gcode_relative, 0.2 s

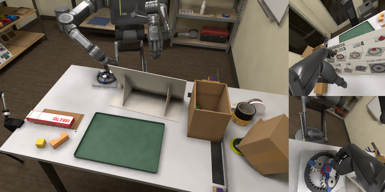R 451 -158 61, 1 -1 -100, -66 75 -1, 14, tips 15 33 124, 20 64 126, 3 60 125, -12 56 122, -28 59 109. L 621 82 305, 0 0 -100, -100 0 0, 96, tips 15 12 123, 21 -106 124, 4 -106 125, -13 -107 122, -28 -104 102. Base. Camera 1589 -77 871, -73 10 -67, 11 99 2

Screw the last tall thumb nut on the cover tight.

T1 G91 G1 X0.5 Y-0.2 Z-0.1 A0.0 B0.3 C-2.3 S0.1
T2 G91 G1 X0.3 Y0.4 Z-0.2
M100 (base) 0.1 0.0 0.0
